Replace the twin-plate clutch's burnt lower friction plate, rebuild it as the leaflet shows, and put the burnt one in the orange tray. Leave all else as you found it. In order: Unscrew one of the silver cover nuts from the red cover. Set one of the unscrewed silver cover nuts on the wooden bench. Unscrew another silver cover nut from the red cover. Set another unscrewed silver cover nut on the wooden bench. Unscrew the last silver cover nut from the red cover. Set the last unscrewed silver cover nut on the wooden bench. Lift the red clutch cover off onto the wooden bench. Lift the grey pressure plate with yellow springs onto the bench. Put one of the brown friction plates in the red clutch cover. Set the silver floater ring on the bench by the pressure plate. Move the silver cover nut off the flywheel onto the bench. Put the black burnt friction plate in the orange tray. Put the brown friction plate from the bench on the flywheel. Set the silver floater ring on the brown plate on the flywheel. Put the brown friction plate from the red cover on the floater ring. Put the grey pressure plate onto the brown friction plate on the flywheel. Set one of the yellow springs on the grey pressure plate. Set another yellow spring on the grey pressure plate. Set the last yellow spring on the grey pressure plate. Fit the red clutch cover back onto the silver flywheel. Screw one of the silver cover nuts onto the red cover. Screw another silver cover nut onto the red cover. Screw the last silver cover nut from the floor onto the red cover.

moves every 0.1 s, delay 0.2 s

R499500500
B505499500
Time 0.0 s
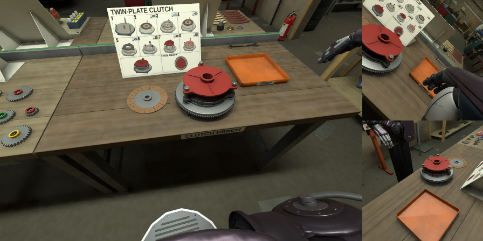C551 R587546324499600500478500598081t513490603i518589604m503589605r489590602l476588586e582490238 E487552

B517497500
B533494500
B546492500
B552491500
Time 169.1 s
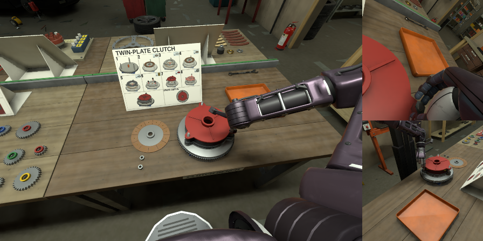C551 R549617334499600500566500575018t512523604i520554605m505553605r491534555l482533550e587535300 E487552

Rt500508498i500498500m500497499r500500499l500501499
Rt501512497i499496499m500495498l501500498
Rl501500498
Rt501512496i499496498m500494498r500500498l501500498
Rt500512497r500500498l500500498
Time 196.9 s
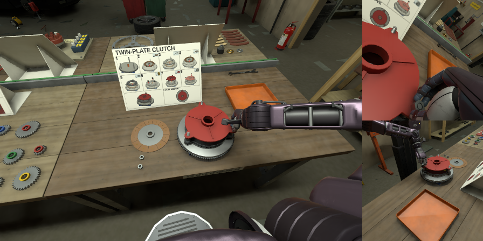C551 R548615334499600499505501600012t514526604i520551605m505551604r492535548l482535543e603547280 E487552

R499500500500457501500
R499500500500458501500t500512496i499493497r500501499
R499500500500458501500
R499500501500458500500
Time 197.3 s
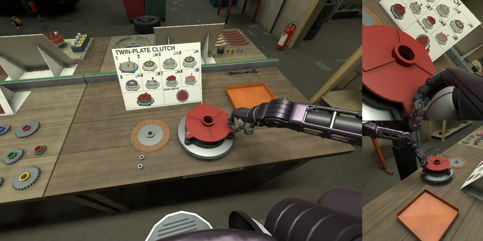C551 R549615334500600499448501585012t514527604i520551605m505551604r492535547l482535543e607551270 E487552

R499500501501457500500
R498499501501457500500
R498499500500457500500
R498500500500457500500
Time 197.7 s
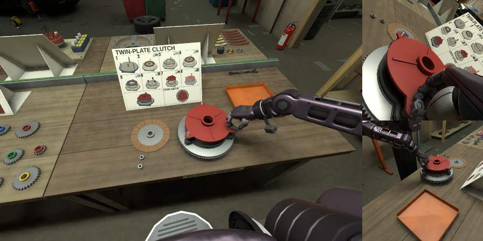C551 R549615334500600499409501542011t514527604i521551605m505551604r492536547l482535543e605549275 E487552

R499500500500457500500
R499500500500457500500
R499499500500457500500
R499499500500457499500e479503531
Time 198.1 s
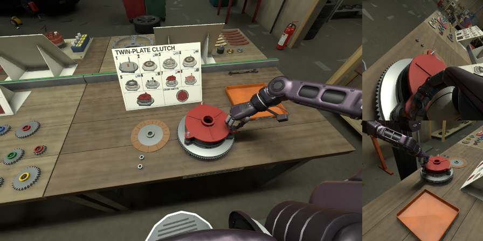C551 R549615334500600500400500491011t514528604i521551605m505550604r492536547l482535543e601547284 E487552

R499500500499457499500i498492498m499496498e477502529
R498500499499457499500e473494530
R498500499500457499500e466476532
R499500500500457499500e458464533
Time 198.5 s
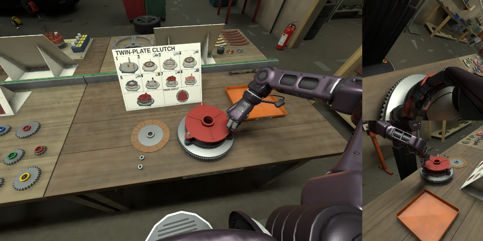C551 R549616334500600500428499430010t514528604i521552605m505550604r492536547l482535543e590547299 E487552

R499500499501459498500e459466527
R499500499501471498500e473480516
Re489493506
R500501499500496499500t498511497i498491497m501498499
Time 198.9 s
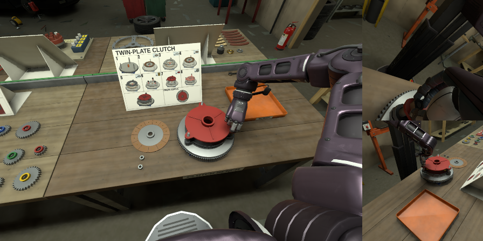C551 R548616334500600501470501405010t514528604i521552606m504549603r492536547l482535543e579536308 E487552

hold
hold
Rt500506498i499495498m500498499
Rt500501500i500499500m500499500
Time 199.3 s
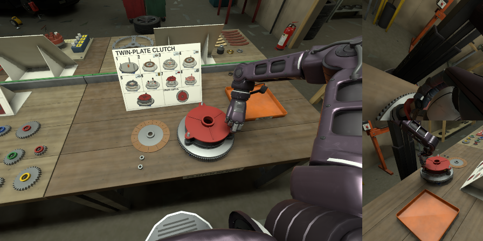C551 R548616334500600501476501403010t513528604i520552605m505550604r492536547l482535543e576535309 E487552

Rt500498500i500502500m499502500
Rt500496500i500504500m500504500
Rt500493500i500508500m500508501r500499501l500499501
Rt500493500i499507500m500508501r500498503
R499499498r500499505l500498504
Ri499501500l500499503
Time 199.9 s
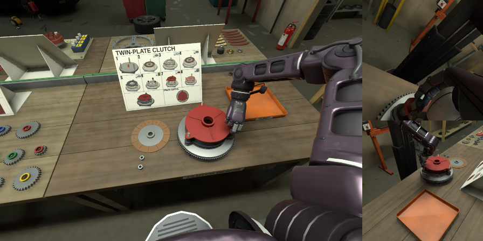C551 R549616334500600501476501403019t513524604i521556605m505554604r492536547l482535543e576535309 E487552

Rr500500502l501498503
Rr500500502l501500504
hold
Rr500500502l500500502
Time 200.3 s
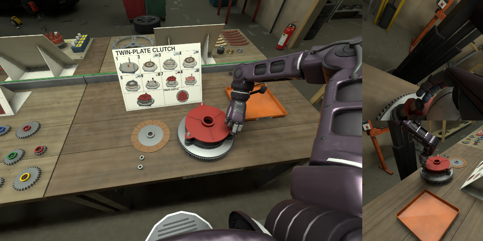C551 R548616334501600501477501403029t513519604i520561606m505560605r492534552l482533547e576535309 E487552

Rr500500502l500500501
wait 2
Rr500500501
R500499499500502500500
R500498500499516500500e512507493
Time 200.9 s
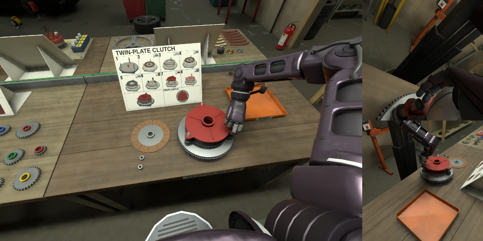C551 R548616334501600501477501403029t513519604i520560606m505560605r492534555l482533550e576535309 E487552

R500499501499535500500e528517482
R501500500500547500500e540525472
R501499498500550500500e542525466
R500498498500550500500e539522462
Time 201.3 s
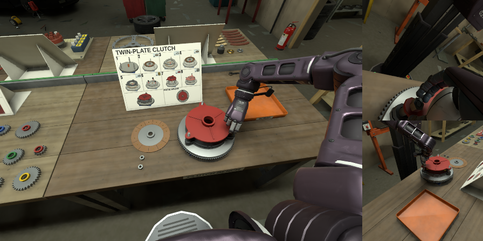C551 R549615334501600500440500420029t513519604i520560606m505560605r492534555l482533550e585540303 E487552

R499499499500551500500e535518460
R498499499501551500500
R499499499501551500500
R499499499501550500500
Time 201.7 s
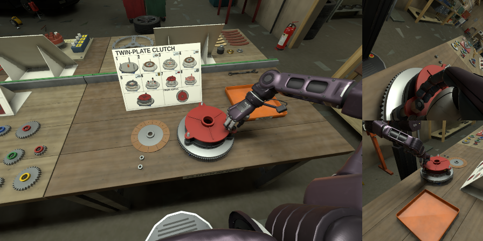C551 R549616334501600499402501480029t513519604i520560606m505560605r492534555l482533550e599548288 E487552

R499499499501550501500
R498499499501548501500
R498499499500544501500
R498499499500541500500
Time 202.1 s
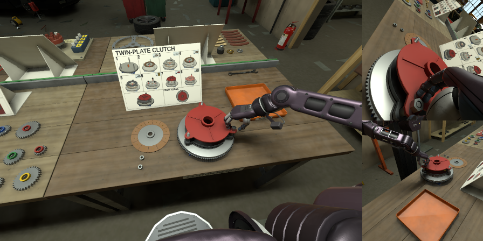C551 R549616334501600499412501548029t513519604i520560606m505560605r492534555l482533550e606550274 E487552

R499500499500540500500
R499500500500541500500
R499500501500545500500
R498499502501548500500
